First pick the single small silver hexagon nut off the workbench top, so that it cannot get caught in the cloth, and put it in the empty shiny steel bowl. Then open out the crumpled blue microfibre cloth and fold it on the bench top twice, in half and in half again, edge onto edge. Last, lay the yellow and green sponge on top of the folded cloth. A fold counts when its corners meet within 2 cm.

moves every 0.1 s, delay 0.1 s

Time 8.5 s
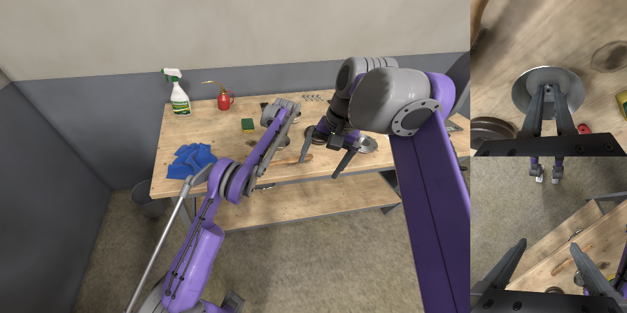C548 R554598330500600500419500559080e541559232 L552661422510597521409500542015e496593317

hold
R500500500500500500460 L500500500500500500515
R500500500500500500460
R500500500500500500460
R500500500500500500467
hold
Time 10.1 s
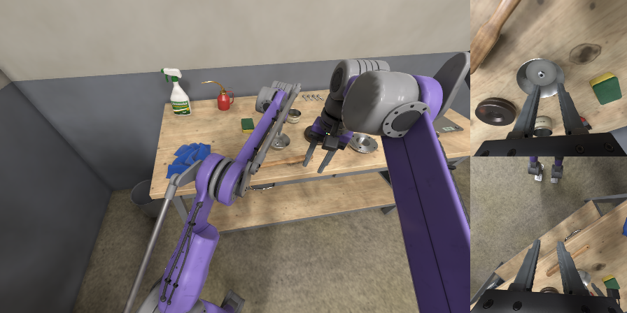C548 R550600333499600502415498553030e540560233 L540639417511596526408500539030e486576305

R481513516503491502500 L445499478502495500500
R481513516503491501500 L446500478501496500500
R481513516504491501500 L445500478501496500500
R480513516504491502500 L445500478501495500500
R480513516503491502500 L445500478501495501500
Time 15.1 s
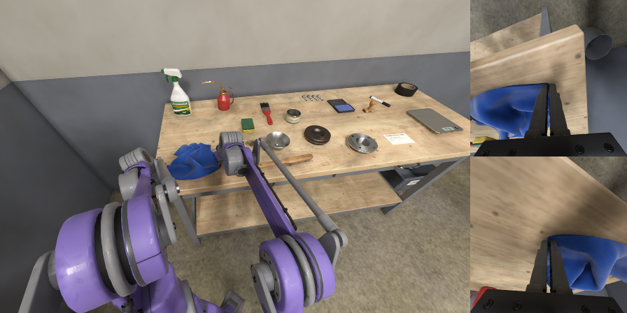C547 R480662390476590537416500446004e522585268 L425662371504590544400501508003e466555268

R501481499499502500500 L500480499498499501500
R502466497499503499500 L501467498497499500500
R503456494499504499500 L502457495496498500500
R506453491499505500500 L504453492495497500500
R509454488499505500500 L505454490495497500500
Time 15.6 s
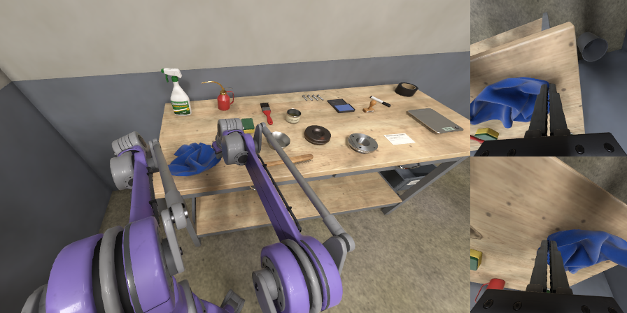C548 R482643387480591536413500451004e522580264 L426643369502593537400500504003e471555258

R511455485498505499500 L506455489494497500500
R512456482498506499500 L507456486493496500500
R513457481498507499500 L508457484493496500500
R514458479498507499500 L508458483493496500500
R515459478498507499500 L509459483493496500500
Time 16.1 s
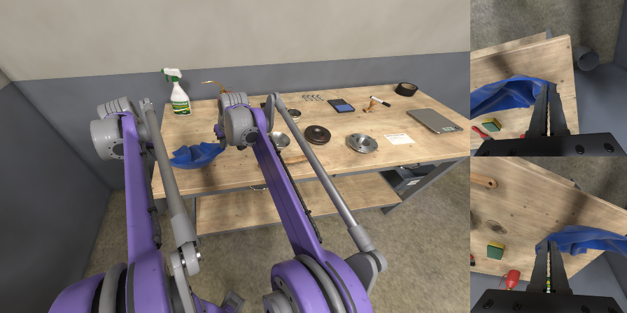C548 R489619377485593535408500461004e525573256 L430619361500597526400500498003e474555250

R516460477498507499500 L509460482493496500500
R516461476498507499500 L509461481493496499500
R517461475498507499500 L509462480493497499500
R518462474498507500500 L510463479492496499500
R519464473498507500500 L511464479492496499500
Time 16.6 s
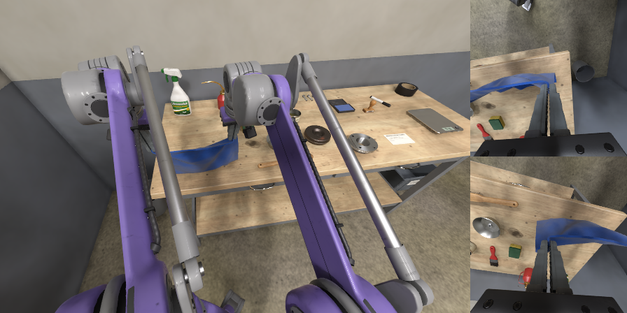C548 R498597363490594533404499473004e528567248 L435597350499599512400501491003e474555249

R520466473499507499500 L511465479493496500500
R518467474499507499500 L510468479493496500500
R514474479499506499500 L508474483494497499500
R510482486499504499500 L505482489496498499500
R506491494499502500500 L502491495
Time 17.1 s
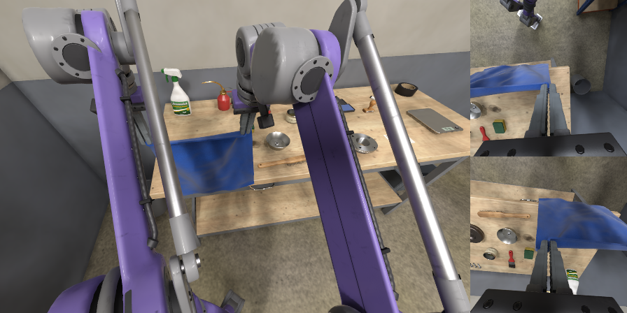C548 R506582351495595532401500484004e530564243 L440582340500600501401500485003e473555251

L500498499
hold
hold
hold
hold
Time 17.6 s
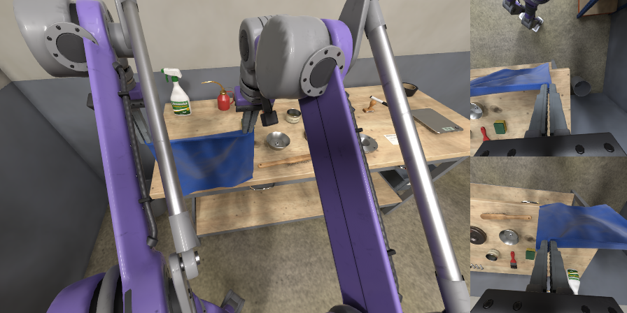C548 R507581350494595531401499484004e530564243 L441581340501600501401501485003e473555251

hold
hold
hold
hold
hold
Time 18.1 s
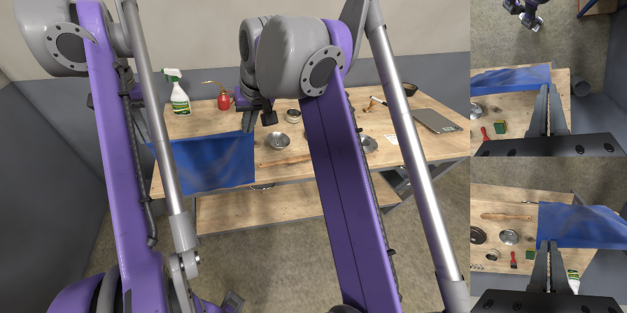C548 R507581350494595531401499484004e530564243 L441581340501600501401501485003e473555251

hold
hold
hold
hold
hold
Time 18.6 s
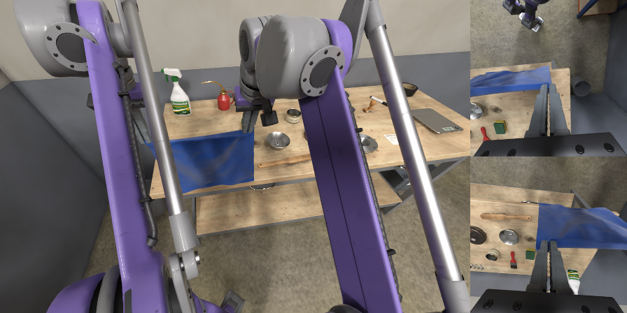C548 R507581350494595531401499484004e530564243 L441581340501600500401501485003e473555251

hold
R499508507 L498508507
R498516514502500500500 L496516515
R497525523503500500500 L495525524
R496531529503500500500 L494531529
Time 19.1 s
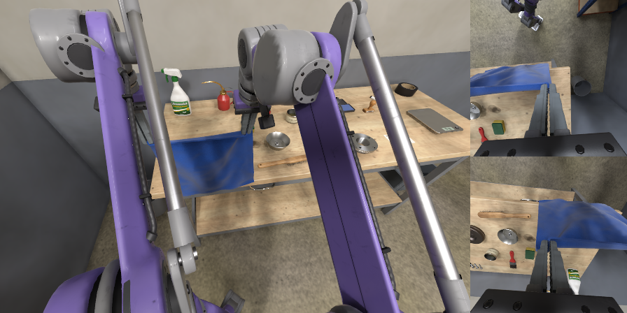C548 R506585354494594533401499484004e530564243 L440585344501600500401501484003e473555252

R496535533504501500500 L494535532
R496537534505501500500 L494537534
R495537535507500501500 L494538535
R495538536507500501500 L493538535
R495539536508500501500 L493539536
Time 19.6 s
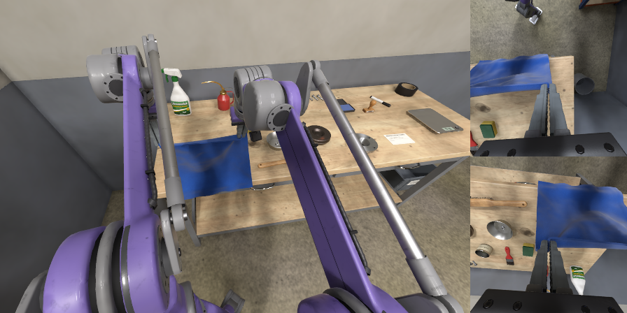C548 R503606374493590542401499484004e529567248 L437606363501600500401501484003e467555265

R495539536508500501500 L493539536
R495538536508500501500 L493539536
R495538536508501501500 L493538537
R495536536509501501500 L493536538
R495533536509500501500 L493534538
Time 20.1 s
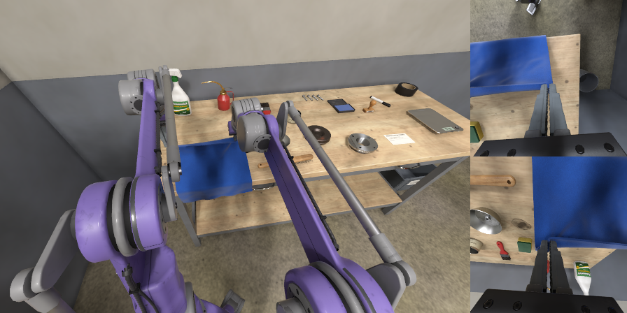C548 R500626393491583555401500484004e528573257 L434626383501600500401501485003e462559282

R496531536509500501500 L492531539
R496529536509500501500 L492529540
R495527535509500501500 L492528540
R495526535509501501500 L492527540500500501500
R496526536509501501500 L493526540
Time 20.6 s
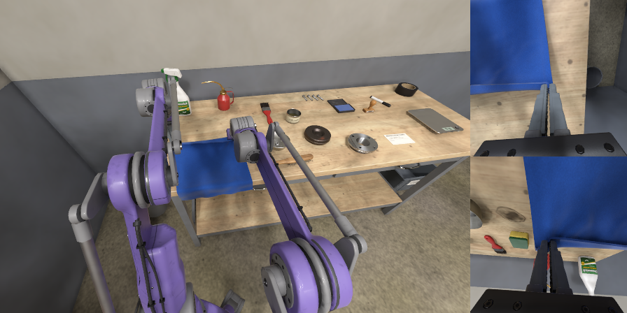C548 R496641412489573568401500484004e525584268 L430641404500600500401500485003e456569304

R496526536509500501500 L493526540
R496524533508500501500 L492525538
R496523529507500501500 L493524535
R498520523505500500500 L494521527
R499517517503501500500 L496519518
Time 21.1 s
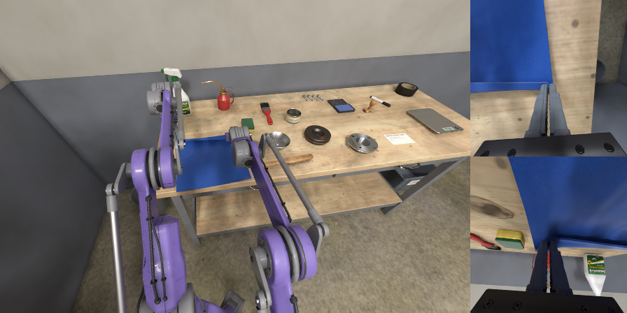C548 R494653428487563576401500484004e522601279 L427654422500600499401500485003e451587321

R499515512502501500500 L497517512
R500513509 L497515509
R501508505 L498510506
R501503502
hold
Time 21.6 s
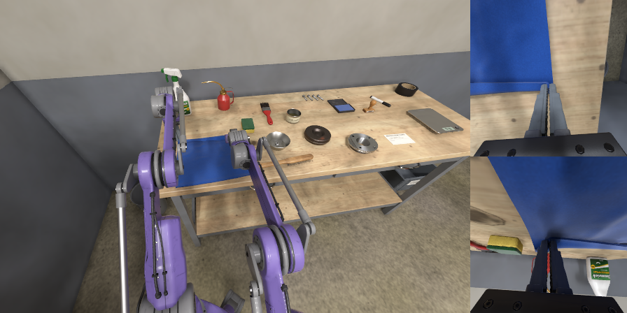C548 R493658432487562577401500484004e521608282 L427659426500600500401500485003e450592325

R501501500
R501501501500500500528 L498501500500500500529
R501501501
hold
L500501500
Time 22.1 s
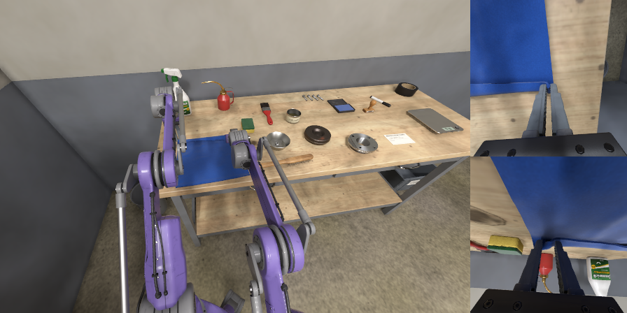C548 R494658432487562577401500484032e521609282 L426659426500600500401500485021e450592325

hold
hold
R500499500 L500499501
R499492502501500500500 L500492503
R499482505502500500500 L500482504501500500500
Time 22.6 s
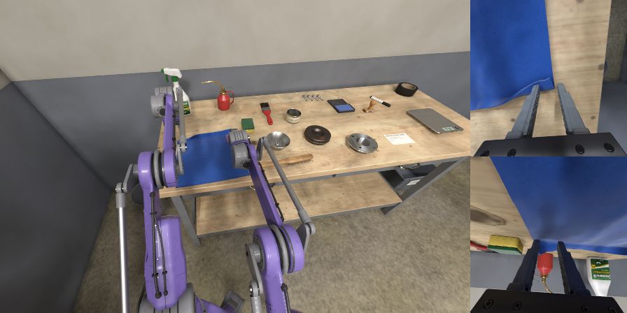C548 R494657433487562578401500484032e521609282 L426658427500600500401500485032e450593326

R498471507505500501500 L499470506504500501500
R499466505508500501500 L499462505506500501500
R502474490505500501500 L501471488506500501500
R506486473500500500500 L503485470505500501500
R509493461497500500500 L505492457505500501500
